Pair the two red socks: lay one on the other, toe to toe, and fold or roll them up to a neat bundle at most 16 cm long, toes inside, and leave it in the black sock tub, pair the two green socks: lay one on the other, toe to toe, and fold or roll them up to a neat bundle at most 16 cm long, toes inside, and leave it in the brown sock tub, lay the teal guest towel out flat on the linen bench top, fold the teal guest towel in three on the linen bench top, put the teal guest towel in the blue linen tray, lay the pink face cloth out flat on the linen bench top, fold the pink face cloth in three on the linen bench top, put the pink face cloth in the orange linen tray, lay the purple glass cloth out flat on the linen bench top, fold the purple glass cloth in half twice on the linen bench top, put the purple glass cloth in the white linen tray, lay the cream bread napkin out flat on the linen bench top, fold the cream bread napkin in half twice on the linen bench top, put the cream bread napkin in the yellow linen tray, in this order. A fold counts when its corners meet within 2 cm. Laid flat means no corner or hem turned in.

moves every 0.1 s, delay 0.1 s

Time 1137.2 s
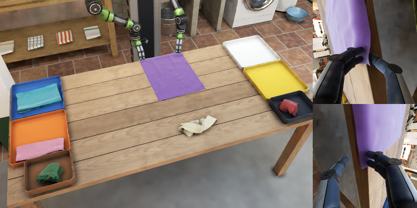C548 R464848680528561426522421443035t500458652i512510647m488511647e390744689 L534847701487561422510579561004t500511646i512490647m488490646e508738785

Rt500522496
Rt500516495
Rt500511495
hold
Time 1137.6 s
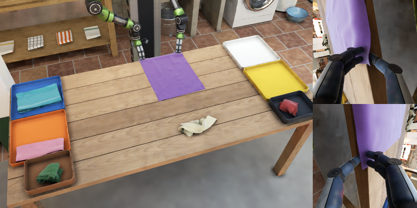C548 R464848680528562426522421443009t500485648i512510647m488511647e390744689 L534847701487561422510579561004t500511646i512490647m488490646e508738785

hold
hold
hold
Rt500505500i500496500m500496500 Lt500495500i500505500m500504500
Rt500506500i500495500m500495500 Li500506500m500505500
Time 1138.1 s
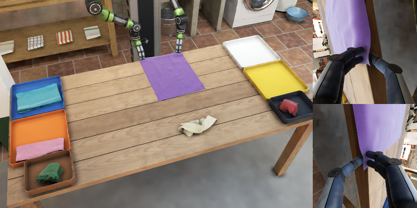C548 R464848680528561426522421443004t500489646i512510647m488510647e390744689 L534847701487561422510579561004t500511646i512490647m488490646e508738785

Rt500506500i500495500m500494500 Lt500495500i500506500
Rt500507499i500493499m500493499 Lt500500499i500508499m500506499
R501500499i500492499m500497499 Li500503499m500507499
R501499499t500504498i500496498m500495498 Li500503498m500507499
Rt500508496i500493497m500492497 Lt500497499i500505498m500503499
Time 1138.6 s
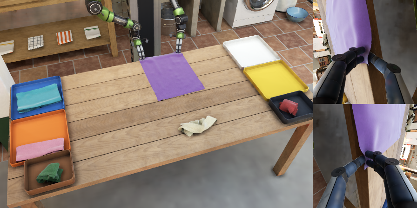C548 R464847681528561426522421443000t500493647i512508648m488509648e390744689 L534847701487561422510579560001t500511646i512493648m488492648e507738785

R500498499t500511495i500491496m500489496 Lt500493497i500507497m500505497
R500497500i500491496 Lt500490496i500509497m500508496
Lt500492497i500508497m500507497
hold
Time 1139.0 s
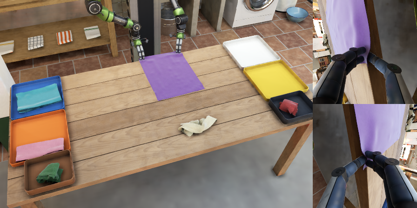C548 R464847680528561426522421443000t500495646i512508648m488507648e390744689 L534847701487561422510579560000t500510645i512494647m488492647e507738785

hold
hold
L501501500502500500500
hold
R501499500501500501500 L501500500503499499500
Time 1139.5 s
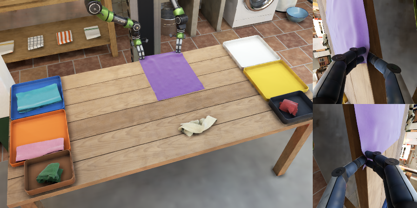C548 R464846680528561426522421443000t500495646i512507647m488507648e390744689 L534847701487561422509579561000t500509646i512495647m488492647e508738785

R501498500 L501499500504499499500
R501497500502500501500 L501497500505499499500
R501495500 L501495500506498499500t500494498
R500493499502500500500 L500493500506498499500
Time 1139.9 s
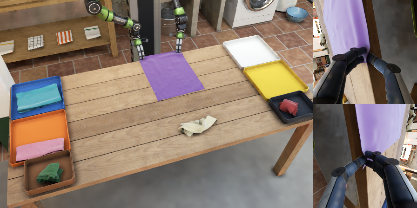C548 R464846680527563427522422442000t500495646i512507647m488507648e389744690 L534846701488565424510576564000t500508645i512496647m488493647e516738790

R500491499502500500500 L500490499506498499500m500505498
R501487495503499501500 L501486498506497499500t500497499i500504499m500503499
R503481491503499501500 L502481495505496499500
R505476485502498501500 L502476492
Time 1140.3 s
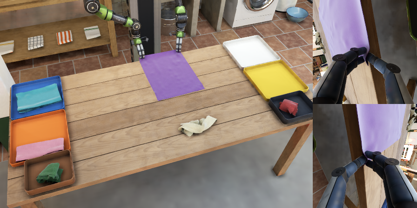C548 R465843680527565429523424440000t500495646i512507647m488507648e386743692 L534844701491570429509572569000t500508645i512496647m488494647e526737793

R506472482 L502472490501498500500
R506469478499498500500 L502469487498499500500i500505498
R507467474498498499500 L502466484496499500500
R506464470497497499500 L502463480495500500500
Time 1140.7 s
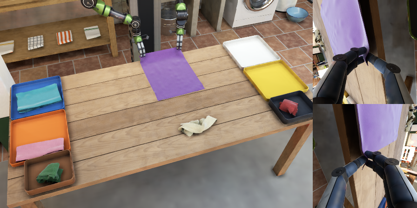C548 R466835675528566430525425439000t500495646i512507647m488507648e381741705 L535835698493571430507570571000t500508646i512496647m488495647e530736796

R505461467496497499500 L502461476495500501500
R505459464496497498500 L501460474494500501500
R504459463496497498500 L500459473494499501500
R503459462495496498500 L499459473493498501500
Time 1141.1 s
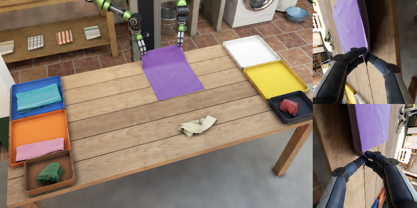C548 R468823665531564430526423442000t500495646i512507647m488507648e382739723 L535823691493567426506574567000t500508646i512496647m488495647e529735797

R502459461494496498500 L498460472493497500500
R501460460494495498500 L496461471493496500500
R499461459494495497500 L494462471493495500500
R497462459494495497500 L492462471493495500500
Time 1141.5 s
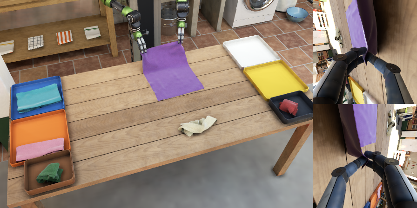C548 R470810653536559428526419447000t500495646i512507647m488507648e392739738 L535810682495562422505579562000t500508646i512496647m488495647e533735797

R495463459494495497500 L491462471493495501500
R494463459494496497500 L489462470493495501500
R493463459494496497500 L488462470493495500500
R493462459494496497500 L487462471493495500500
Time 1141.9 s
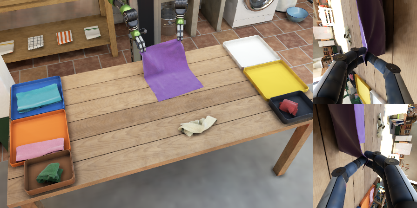C548 R469798640542554427526416453000t500495646i512507647m488507648e406741746 L532798673499556417501583556000t500508646i512496647m488495647e542738793

R493461460494495497500 L487462471493495500500
R493461461494495497500 L487462472493495500500
R493461461493495497500 L486461472492495500500
R493460462493495496500 L485460473491495500500
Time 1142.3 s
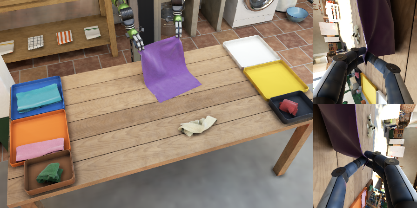C548 R467785627548547426525412460000t500495646i512507647m488507648e419745743 L529786663504549413498587549000t500508646i512496647m488495647e548741786

R492459463493495495500 L484460475491495499500
R491459464493495495500 L483460475491495499500
R489459465493495495500 L482459476490495499500
R489459465492495495500 L481459476490495499500
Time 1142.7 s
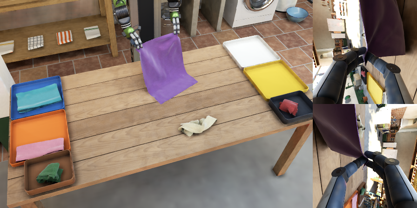C548 R465772615554539426523408468000t500495646i512507647m488507648e427750734 L524773654510541409496591541000t500508646i512496647m488495647e551746777

R489459465492495495500 L481459476490495499500
R489460465493495494500 L481459475490495499500
R489460465493495494500 L482459475490495499500
R488459464493495494500 L482459474491495499500
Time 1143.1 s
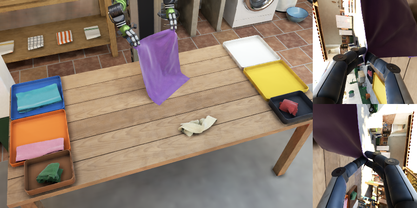C548 R462759603560530426519405477000t500495646i512507647m488507648e431753722 L518759646515531406495595530000t500508646i512496647m488495647e550750766

R487459464493496495500 L483460474491495499500
R487461466494496495500 L483462474492496498500
R488464468495496496500 L483465475493496498500
R490467472495497496500 L484468478494497499500
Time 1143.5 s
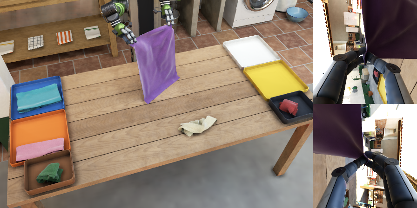C548 R459746591566521428514402484000t500495646i512507647m488507648e431755706 L513747637521521405496598521000t500508646i512496647m488495647e545753753

R491471475495497496500 L485471481495497499500
R492474478496498497500 L487475483495497499500
R492477481497498497500 L489477485495498499500
R493480484497498497500 L491481488496498499500
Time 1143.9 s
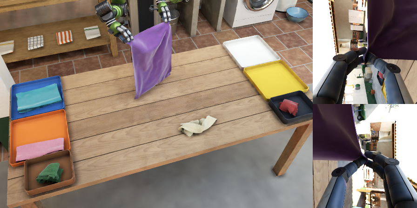C548 R455737582569514429510401490000t500495646i512507647m488507648e430754694 L508737630524515404496599515000t500508646i512496647m488495647e538755742

R494483487 L493484490
R496489492 L495489494498499500500
hold
R500497500
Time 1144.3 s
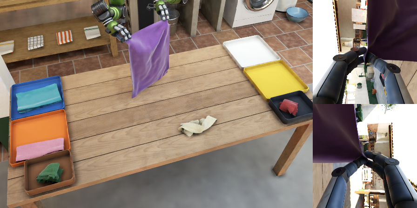C548 R453731577571511430508401492000t500495646i512507647m488507647e428753687 L505732626526512404497599511000t500508646i512496647m488495647e533755736

hold
hold
hold
R501499501
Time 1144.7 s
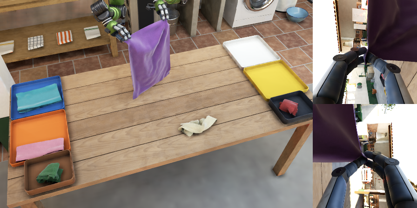C548 R453731577571511430508401492000t500495646i512507647m488507647e428753686 L505731626526511404497599511000t500508646i512496647m488495647e533755736

hold
R501499502 L501499502
R501498503 L501499503
hold
